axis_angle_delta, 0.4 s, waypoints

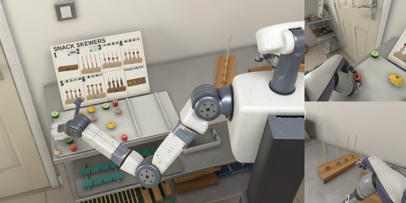R 535 -93 153, -3 48 -88, 94 32 14, 96, tips 15 -12 123, 21 106 124, 4 106 125, -13 107 122, -28 104 102. L 237 784 43, 50 -2 -87, -3 -100 0, 11, tips 15 -28 124, 15 -63 126, 7 -44 65, -10 -42 58, -21 -41 53. Base. Camera -840 372 1261, 72 3 -69, 2 -100 -1

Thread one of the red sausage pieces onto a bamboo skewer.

right position: 0.0 0.0 0.0
left position: -0.1 0.1 1.9; rotation: 0.31 0.09 -0.95 0.1; gripper: 0.0; thumb: 0.1 -0.8 -0.2; index: 0.1 0.8 -0.2; middle: 0.0 0.0 0.0; ring: 0.0 0.0 0.0; little: 0.0 0.0 0.0
base: 0.0 0.0 0.0
